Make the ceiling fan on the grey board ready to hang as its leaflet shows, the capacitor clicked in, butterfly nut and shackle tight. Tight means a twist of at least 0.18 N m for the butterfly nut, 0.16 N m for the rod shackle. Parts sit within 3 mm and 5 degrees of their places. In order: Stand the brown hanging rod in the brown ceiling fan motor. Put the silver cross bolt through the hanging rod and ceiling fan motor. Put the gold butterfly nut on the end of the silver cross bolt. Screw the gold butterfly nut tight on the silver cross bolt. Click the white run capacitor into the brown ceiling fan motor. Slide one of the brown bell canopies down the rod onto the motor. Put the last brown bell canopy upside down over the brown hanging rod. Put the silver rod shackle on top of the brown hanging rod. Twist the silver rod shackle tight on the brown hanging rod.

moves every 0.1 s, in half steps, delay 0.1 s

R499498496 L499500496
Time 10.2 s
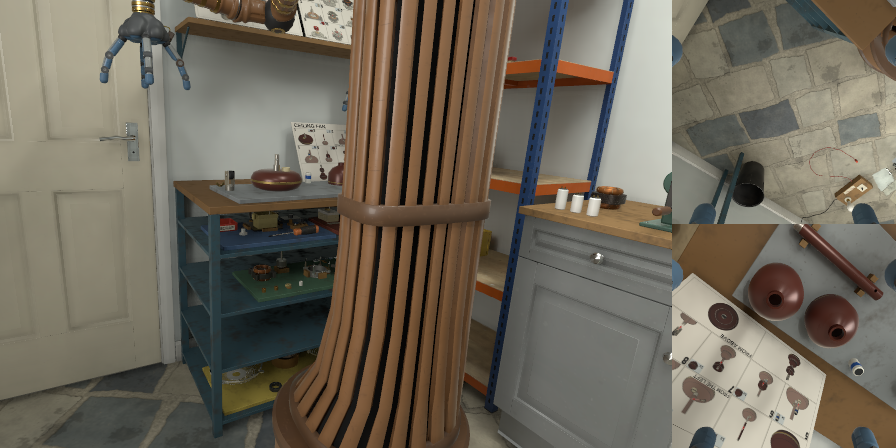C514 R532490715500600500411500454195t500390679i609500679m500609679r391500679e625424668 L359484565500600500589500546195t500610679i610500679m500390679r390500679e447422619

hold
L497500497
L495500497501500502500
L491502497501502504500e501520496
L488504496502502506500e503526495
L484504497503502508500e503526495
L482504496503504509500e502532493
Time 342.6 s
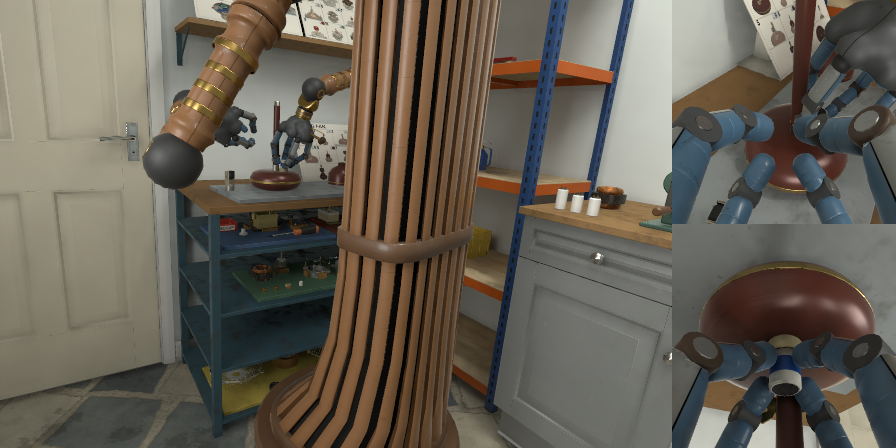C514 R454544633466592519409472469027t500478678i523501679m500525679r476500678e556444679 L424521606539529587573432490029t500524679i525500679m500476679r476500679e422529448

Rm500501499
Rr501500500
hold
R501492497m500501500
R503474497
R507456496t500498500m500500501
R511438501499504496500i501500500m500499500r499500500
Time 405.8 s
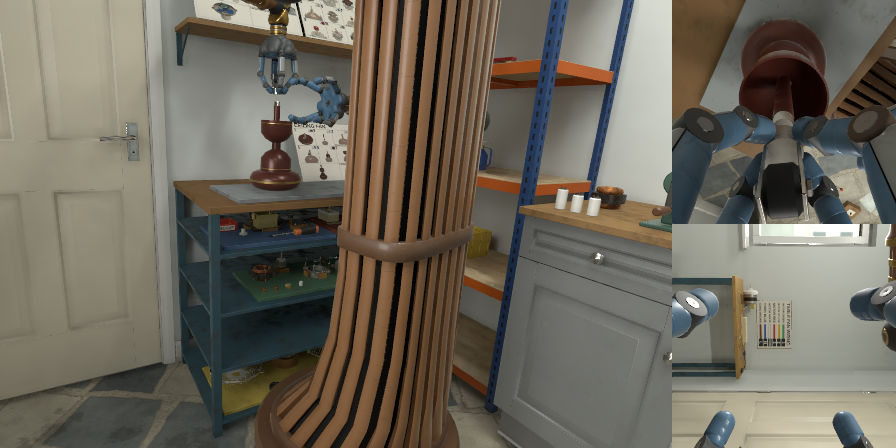C514 R474490597431500427449429548139t500420679i580500679m500580679r420500679e623497626 L445480638500600500594500535025t500523678i523500678m500477678r478500678e387408551

hold
L498502494
L500506494
L500508494502500499500
L500508494
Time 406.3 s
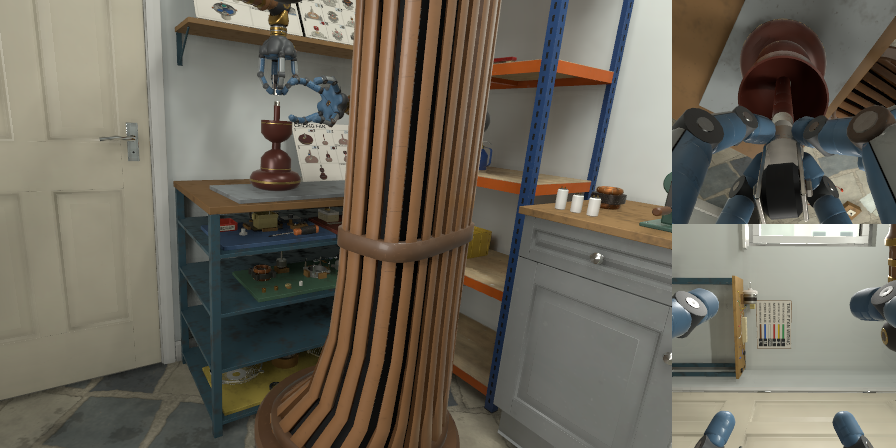C514 R474490597431500427449429548139t500420679i580500679m500580679r420500679e623497626 L445481638500600500594500534025t500523678i523500678m500477678r478500678e387409551

L500508494503500501500
L500508494
L500508494502500499500m500518490r515499492
L500508494
L500506494502500499500
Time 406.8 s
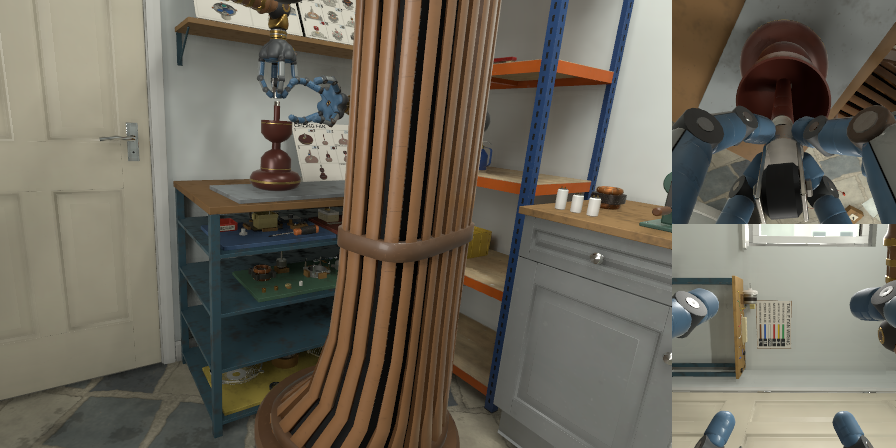C514 R474490597431500427449429548139t500420679i580500679m500580679r420500679e623497626 L445484637500600502594499534025t500523678i523500678m500477678r478500678e385410550

L501504496m499517491r515500492
L501504496
L501504496
L501504496
L501504497
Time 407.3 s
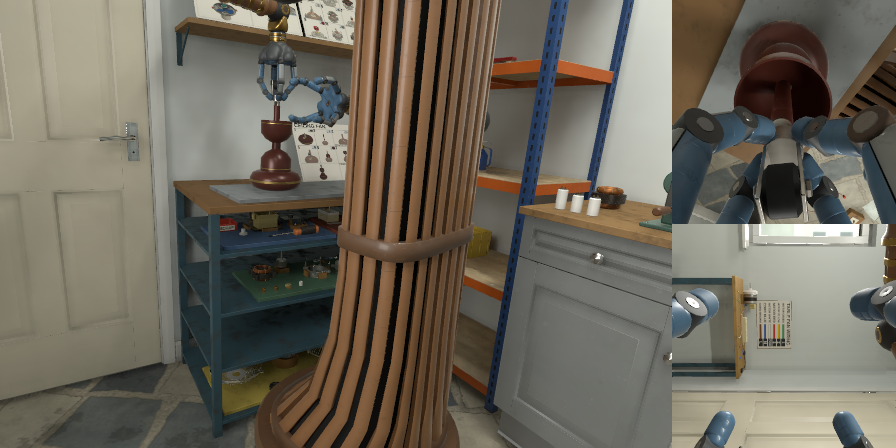C514 R474490597431500427449429548139t500420679i580500679m500580679r420500679e623497626 L445486637501600502594499534025t500522678i523500678m500477678r478500678e385412549

L501506497e503500503
L501498496e501504502
hold
hold
hold
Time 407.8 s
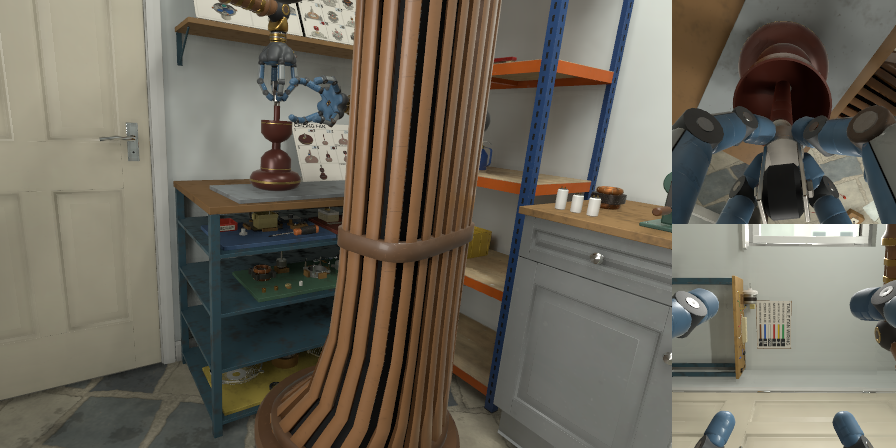C514 R474490597431500427449429548139t500420679i580500679m500580679r420500679e623497626 L445486637501600503594499534025t500523678i523500678m500477678r477500678e385412549

hold
hold
L501492496i484498492m500517491r515499492
L501486496
L501484496
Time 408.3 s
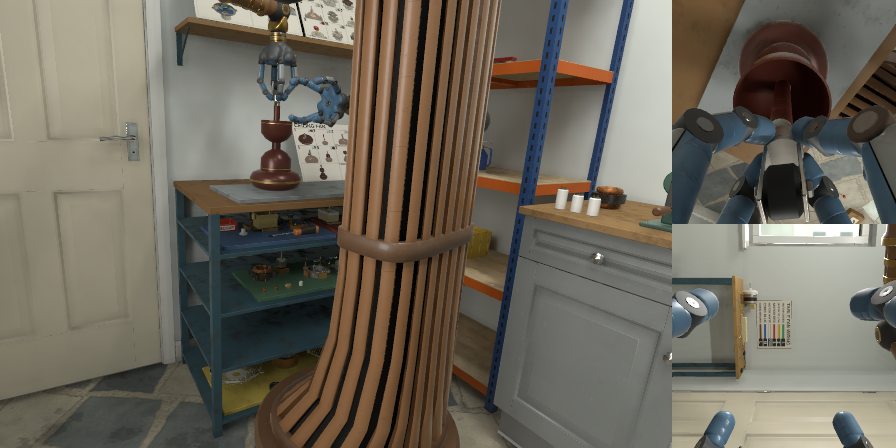C514 R474490597431500427449429548139t500420679i580500679m500580679r420500679e623497626 L445485637500600502594499534025t500522678i523499678m500477678r478500678e385412549

L501484497
L501484497
L499484496
hold
hold
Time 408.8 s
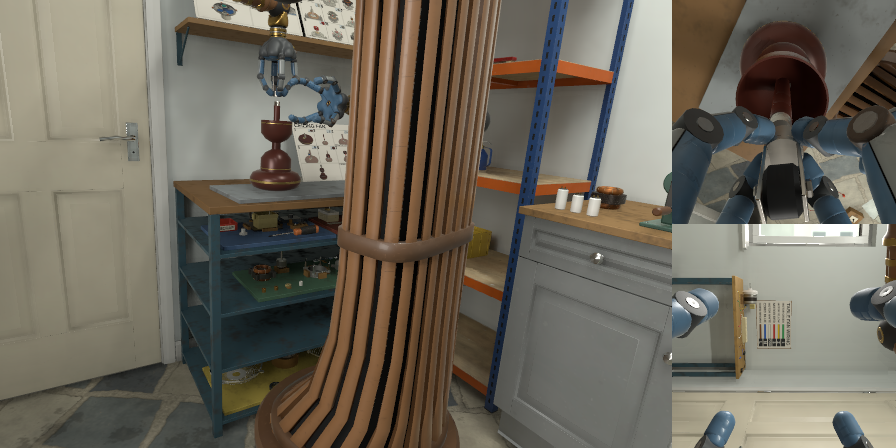C514 R474490597431500427449429548139t500420679i580500679m500580679r420500679e623497626 L445482637501600502594499534025t500522678i523499678m500477678r478499678e385410549

hold
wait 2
L501502497
L499506498
L499508498502500499500
L499510498
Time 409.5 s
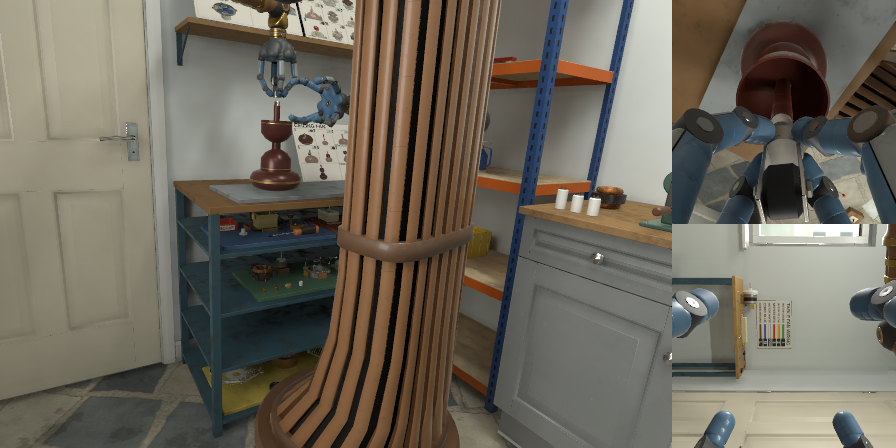C514 R474490597431500427449429548139t500420679i580500679m500580679r420500679e623497626 L445483637501600502594499534025t500522678i523499678m500477678r478499678e385411549

L497510499501500497500
L499508498
L499504498
L501502497
L501504497
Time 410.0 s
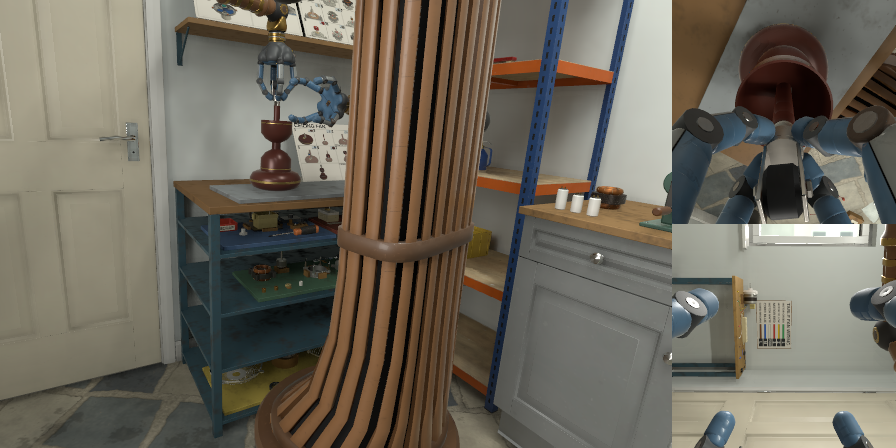C514 R474490597431500427449429548139t500420679i580500679m500580679r420500679e623497626 L444486638502600503594497534025t500522678i523499678m500477678r478499678e384413549

L501504497
L501504496
L501504496
L501506496
L501506496e503498503
